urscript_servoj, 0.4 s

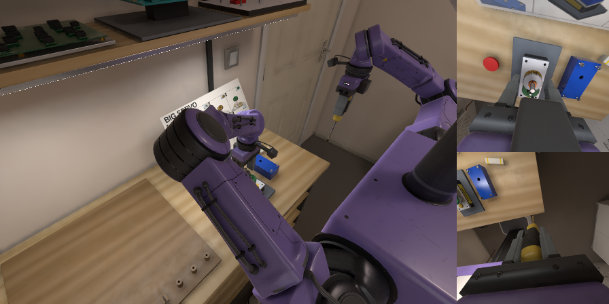R joints 126 86 90 131 2 -153 -66, 319 -319 1140, 0 0 -100, 2 -100 0, 30. L joints 124 9 54 98 -36 -70 95, 450 -3 950, -1 0 -100, 11 -99 0, 53. Torso joints 751. Base. Camera 108 388 1523, 54 -49 -68, -67 -75 1
servoj([2.2053, 1.5010, 1.5688, 2.2805, 0.0333, -2.6770, -1.1466]) # right
rq_move(175) # right
servoj([2.1583, 0.1547, 0.9345, 1.7154, -0.6359, -1.2292, 1.6508]) # left
rq_move(110) # left
set_torso([0.751])
set_base([0.000, 0.000, 0.0000])

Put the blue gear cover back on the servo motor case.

servoj([2.2051, 1.5015, 1.5682, 2.2772, 0.0346, -2.6797, -1.1478]) # right
rq_move(200) # right
servoj([2.1968, 0.0565, 1.0233, 1.5661, -0.4815, -1.3800, 1.6828]) # left
set_base([0.000, 0.000, -0.0005])
